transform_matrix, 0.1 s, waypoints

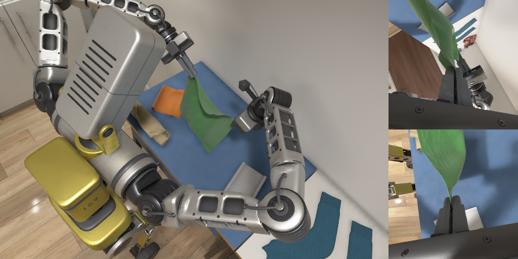R 400 -205 1078, 0 34 -94, 100 0 0, 2. L 411 3 1141, 0 -87 -50, 71 -36 61, 2. Base. Camera -84 -361 1789, 45 28 -85, 67 -73 11
right matrix: 0.003 1.000 0.005 0.400 0.940 -0.004 0.342 -0.205 0.342 0.004 -0.940 1.078; gripper: 0.002
left matrix: 0.708 0.706 -0.002 0.411 0.351 -0.355 -0.866 0.003 -0.612 0.613 -0.499 1.141; gripper: 0.002
base: 0.000 0.000 0.000

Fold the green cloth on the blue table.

right matrix: 0.003 1.000 0.005 0.405 0.961 -0.004 0.276 -0.220 0.276 0.004 -0.961 1.088; gripper: 0.001
left matrix: 0.571 0.821 -0.003 0.411 0.342 -0.241 -0.908 0.003 -0.747 0.517 -0.418 1.134; gripper: 0.003
